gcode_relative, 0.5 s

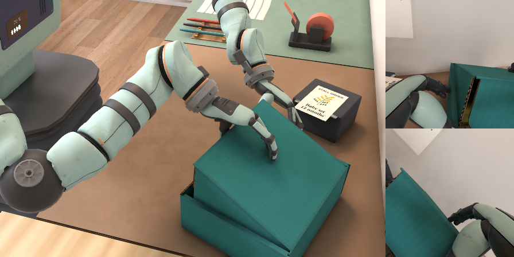R 589 -117 127, 33 -8 -94, 92 -21 34, 81, tips 13 -9 102, 18 82 106, 3 89 106. L 619 -4 80, -4 -77 -64, -100 -1 7, 72, tips 13 0 105, 18 -86 105, 3 -84 105. Base. Camera 657 -693 642, -22 74 -63, 96 28 0

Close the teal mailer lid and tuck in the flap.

T1 G91 G1 X-1.6 Y0.4 Z-8.4 A-1.2 B-2.9 C0.1 S67.0
T2 G91 G1 X0.0 Y0.0 Z0.0 A0.0 B0.0 C0.0 S73.1
T2 M100 (index) 0.1 0.9 -0.5
